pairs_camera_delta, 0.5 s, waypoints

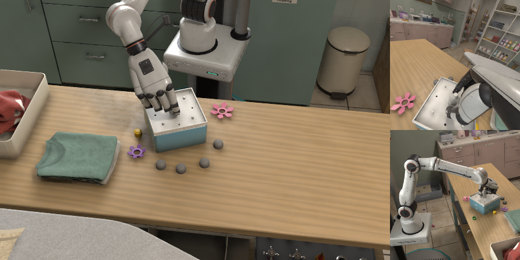R -66 -82 1431, 31 58 75, 29 69 -66, 22, tips 21 36 177, 21 97 178, 9 62 105, -14 57 93, -30 55 85. Camera 1087, 1 -70 -72

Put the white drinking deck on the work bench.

position x=+0 y=+8 z=+8 rotation rx=-0.2 ry=+0.0 rz=+0.2 grip=-22 thumb thumb_x=+1 thumb_y=+11 thumb_z=-1 index index_x=+1 index_y=-12 index_z=-1 middle middle_x=+0 middle_y=+0 middle_z=+0 ring ring_x=+0 ring_y=+0 ring_z=+0 little little_x=+1 little_y=+0 little_z=-1
